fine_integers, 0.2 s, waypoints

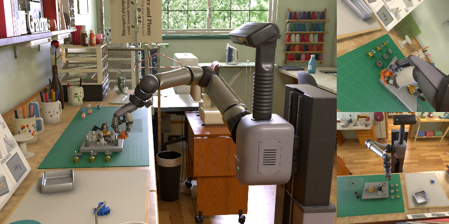R 513 -170 89, 1 -1 -100, 100 0 1, 9, tips 12 29 104, 20 50 106, 5 52 103, -8 36 47. Base. Camera 428 1211 496, -6 -97 -23, -100 6 0
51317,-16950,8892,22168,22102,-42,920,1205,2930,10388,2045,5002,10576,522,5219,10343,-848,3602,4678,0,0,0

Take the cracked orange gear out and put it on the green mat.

50043,-15024,4234,22189,22178,-32,0,1593,4411,9885,1807,3899,10159,518,4855,10180,-846,3606,4669,-4,8,0
